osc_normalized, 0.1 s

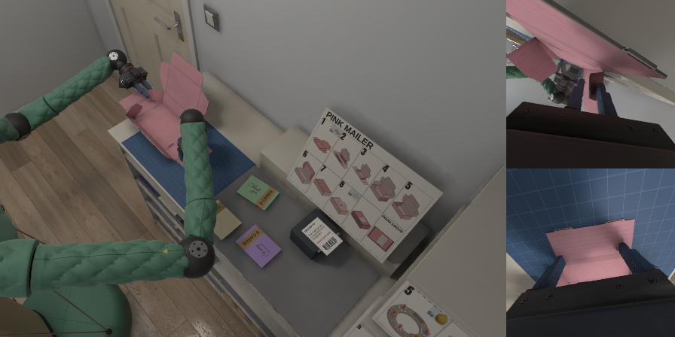R 812 -77 16, -1 17 -99, -100 -8 0, 100. L 852 277 45, 9 -93 -35, 96 17 -21, 24. Base. Camera 365 -914 1253, 38 41 -83, 74 -68 0

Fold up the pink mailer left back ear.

[0.000, 0.000, 0.000, 0.000, 0.000, 0.000, -0.82, -0.027, -0.081, 0.008, 0.157, 0.008, 0.032, 0.57, 0.000, 0.000, 0.000]
